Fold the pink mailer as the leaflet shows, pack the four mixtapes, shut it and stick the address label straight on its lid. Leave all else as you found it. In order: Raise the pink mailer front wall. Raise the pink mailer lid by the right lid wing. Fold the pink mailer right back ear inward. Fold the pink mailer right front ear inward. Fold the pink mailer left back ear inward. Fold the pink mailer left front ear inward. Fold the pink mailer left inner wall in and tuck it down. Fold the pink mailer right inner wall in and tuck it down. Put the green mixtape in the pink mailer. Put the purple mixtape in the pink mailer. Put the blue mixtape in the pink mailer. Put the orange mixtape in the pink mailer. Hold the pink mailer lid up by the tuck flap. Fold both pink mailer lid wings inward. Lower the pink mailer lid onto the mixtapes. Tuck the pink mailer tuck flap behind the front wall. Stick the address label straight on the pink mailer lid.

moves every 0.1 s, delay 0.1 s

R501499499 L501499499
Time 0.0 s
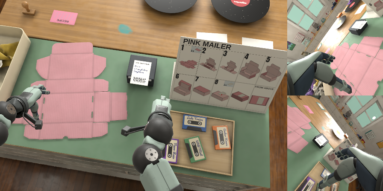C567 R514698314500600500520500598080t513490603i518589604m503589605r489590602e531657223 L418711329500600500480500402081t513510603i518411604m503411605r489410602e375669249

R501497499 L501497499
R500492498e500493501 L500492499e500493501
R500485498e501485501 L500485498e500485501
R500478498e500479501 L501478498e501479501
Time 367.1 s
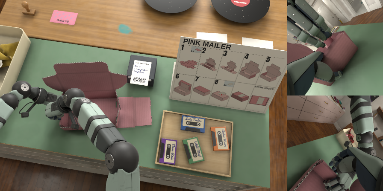C567 R421750331498600501400498499000t512550597i518538601m504535598r489551602e489680278 L421770345520598497403521510015t513473604i518445606m504446605r489448602e369707285

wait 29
R503499496499499499500t501481508i500510504m499513507r500498500
R506499494498499499500t501478508i501513504m499512506r500501500
Rt501474507i501517504m499516506r500505500
R503499498t501472507m499521507r500507500
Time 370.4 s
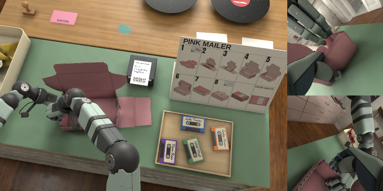C567 R423750329499600500400499498000t512549597i517538601m504535598r489551602e490680278 L421770345520598497403521510015t513473604i518445606m504446605r489448602e369707285

Ri501518504
Rm499520508r500503500
Rt500480509i500513506m499512509r500498500
Rt500485509i500510507m499509509r500495500
R500500499t500486508m499508509r500495500
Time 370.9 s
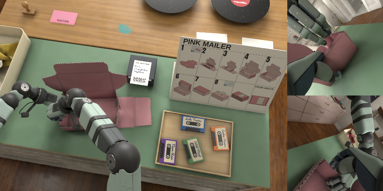C567 R423750329499600500400499498000t512548597i517537599m504536597r489555602e490680278 L421770345520598497403521510015t513473604i518445606m504446605r489448602e369707285

R499502499t501488507i500507505m499507507r500494500
Rt501489506i500505504m499506506r500494500
R500501499t501491504i500506502m499508505r500493500
Rt503504498i500498499m500504503r500493500
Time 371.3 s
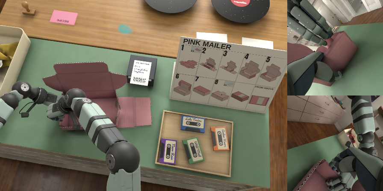C567 R423750329499600500400499498000t511548600i517537603m504535600r489548602e490680278 L421770345520598497403521510015t513473604i518445606m504446605r489448602e369707285

Rt505515490i499490494m500500501
Rt506520486i499487493m500498500
Rt503510494i499495497m500505502r501500498
Rt499486505i500506501m500508502
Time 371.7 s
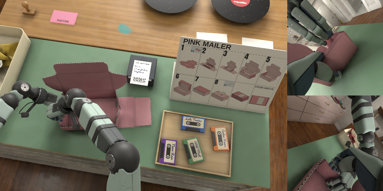C567 R423750329499600500400499498000t511552597i517536602m504534600r489542602e490680278 L421770345520598497403521510015t513473604i518445606m504446605r489448602e369707285

Rr500500498
hold
Rr500499499
Ri500504502
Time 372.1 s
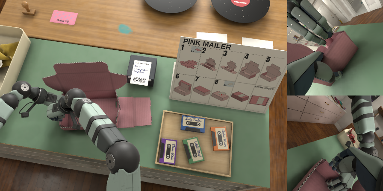C567 R423750329499600500400499498000t511549598i517538601m504535598r490542600e490680278 L421770345520598497403521510015t513473604i518445606m504446605r489448602e369707285

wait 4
Rt501481506i500511504m499512506r499508503
Rt501477506i501515504m499517507r500510502
Rt501474507i501517504m499520507r500510501
Rt501471507i501520504m499519507r500509500
Ri501521506r500509501
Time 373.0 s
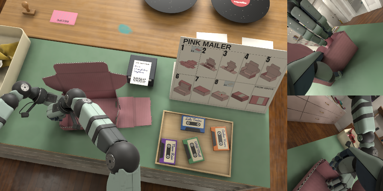C567 R423750329499600500400499498000t512548596i517538599m504536596r490553601e490680278 L421770345520598497403521510015t513473604i518445606m504446605r489448602e369707285

Ri501520506
Ri501521506m499517508
Ri500521506r500501500
hold
Ri501521507
hold
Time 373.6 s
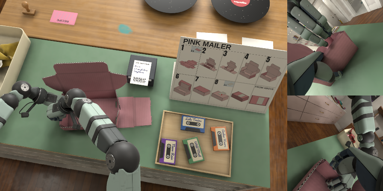C567 R423750329499600500400499498000t512547596i517538598m504536595r490559602e490680278 L421770345520598497403521510015t513473604i518445606m504446605r489448602e369707285

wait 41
Rt502487508i500500502m500505505r500491500
Rr499490499
Rr500489498
Ri500504503m500506505r501489497
Ri500505503r501492498
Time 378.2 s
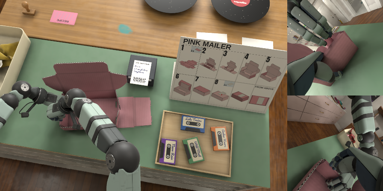C567 R423750329499600500400499498000t512547598i517537600m504536597r490547601e490680278 L421770345520598497403521510015t513473604i518445606m504446605r489448602e369707285

Ri500505503
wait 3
Rt502480506
Rt502476506
Rt500469507
